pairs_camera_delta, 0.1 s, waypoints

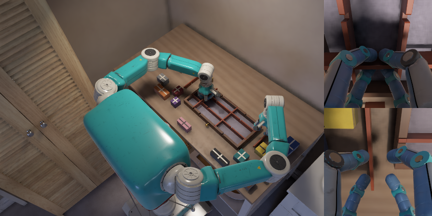R 499 100 1292, 13 56 82, 10 -83 55, 33, tips 0 -23 123, 24 0 123, 0 23 123, -23 0 123. L 245 -58 1479, 13 56 82, -11 83 -55, 8, tips 0 11 123, 11 0 123, 0 -11 124, -11 0 123. Base. Camera 1261, -13 -56 -82

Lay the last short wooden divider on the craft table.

R: position x=-23 y=-13 z=+12 rotation rx=+0.2 ry=-0.3 rz=+0.0 thumb thumb_x=+0 thumb_y=+0 thumb_z=+0 index index_x=+0 index_y=+0 index_z=+0 middle middle_x=+0 middle_y=+0 middle_z=+0 ring ring_x=+0 ring_y=+0 ring_z=+0 | L: position x=-5 y=-17 z=-20 rotation rx=+0.1 ry=-0.7 rz=-0.3 grip=-8 thumb thumb_x=+0 thumb_y=-13 thumb_z=-8 index index_x=-18 index_y=+0 index_z=-11 middle middle_x=+0 middle_y=+20 middle_z=-12 ring ring_x=+18 ring_y=+0 ring_z=-12 | base forward=+0 left=+0 turn_left=+0.0
